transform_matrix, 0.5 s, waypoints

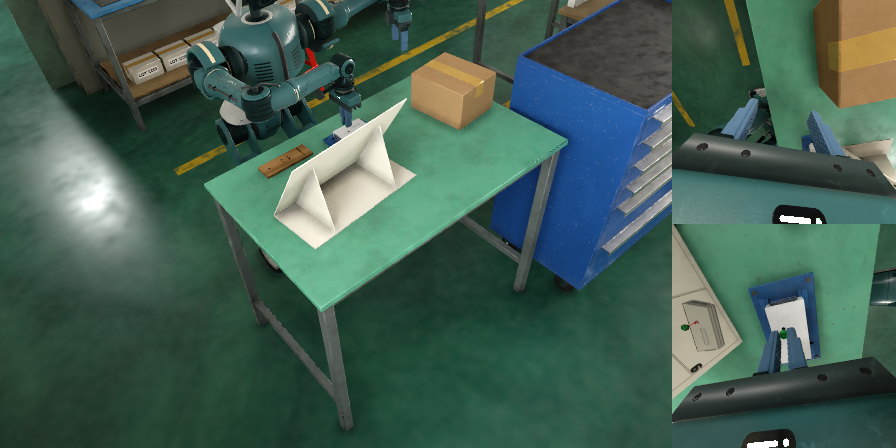R 351 88 881, -1 -1 -100, -100 -1 1, 10. L 252 411 1004, 0 0 -100, 94 -35 0, 70. Base. Camera 1579 -762 1943, -59 37 -72, 60 79 -9
right matrix: 0.010 -1.000 -0.009 0.351 -1.000 -0.010 -0.007 0.088 0.007 0.009 -1.000 0.881; gripper: 0.010
left matrix: 0.347 0.938 0.000 0.252 0.938 -0.347 0.003 0.411 0.002 -0.001 -1.000 1.004; gripper: 0.070
base: 0.000 0.000 0.000

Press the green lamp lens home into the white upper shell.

right matrix: 0.010 -1.000 -0.005 0.352 -1.000 -0.010 -0.003 0.094 0.002 0.005 -1.000 0.873; gripper: 0.007
left matrix: 0.347 0.938 0.000 0.252 0.938 -0.347 0.002 0.411 0.002 -0.001 -1.000 1.004
